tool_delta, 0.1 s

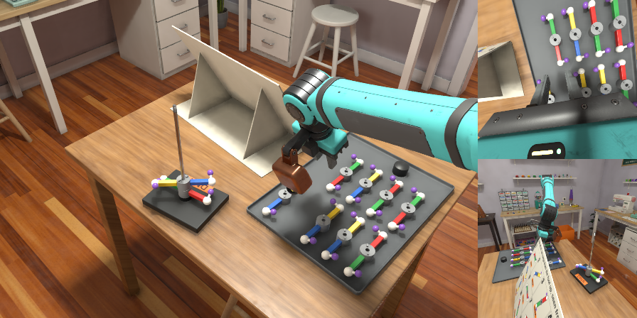R 196 644 729, 28 92 27, 69 0 -72, 31. Camera 1524, 0 66 75, 100 0 0

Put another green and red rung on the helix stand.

R531505552500501499500
